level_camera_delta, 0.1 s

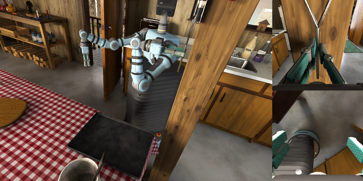R -364 531 1108, 0 100 0, -35 0 94, 120. L 240 220 656, 92 1 -40, -40 0 -92, 6. Camera 698, 6 57 82, 99 -10 0

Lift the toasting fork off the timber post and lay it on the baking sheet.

R500500500500500500500 L472496495497505499494
